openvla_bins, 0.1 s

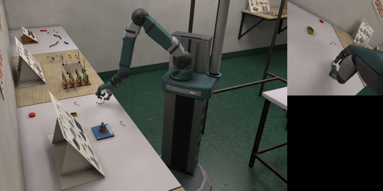R -263 30 1805, -13 91 39, -95 -22 20, 3, tips 18 34 107, 18 60 108, 7 44 75. Base. Camera 916, 2 -88 -47

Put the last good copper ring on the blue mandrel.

128 132 134 128 131 125 7 128 128 128 128 128 128 128 128 128 128 128 128
